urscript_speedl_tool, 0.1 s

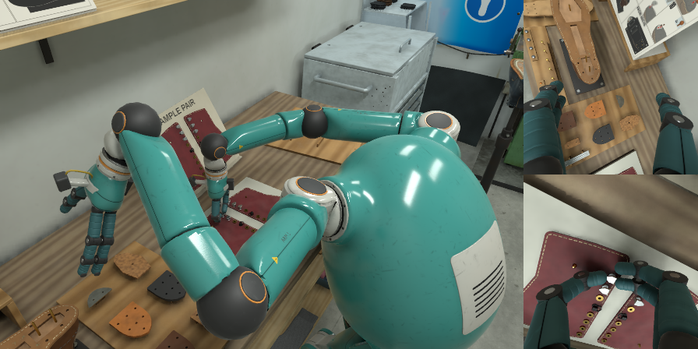R -122 764 857, 0 100 0, 10 0 100, 9, tips 0 -14 130, 12 13 131, -12 13 131. L -319 482 489, -54 82 -18, -55 -19 81, 126, tips 0 75 145, 12 -74 147, -12 -74 147. Base. Camera 1611, 0 58 81, 100 0 0

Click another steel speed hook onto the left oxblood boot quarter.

speedl(in_tool([0.000, 0.000, 0.000, 0.00, 0.00, 0.00]), a=5) # right
rq_move(239) # right
set_thumb([0.000, 0.011, 0.001]) # right
set_index([0.000, -0.015, 0.000]) # right
set_middle([0.000, -0.011, 0.001]) # right
speedl(in_tool([0.000, 0.000, 0.000, 0.00, 0.00, 0.00]), a=5) # left
rq_move(0) # left
set_thumb([0.000, 0.000, 0.000]) # left
set_index([0.000, 0.000, 0.000]) # left
set_middle([0.000, 0.000, 0.000]) # left
set_base([0.000, 0.000, 0.00])
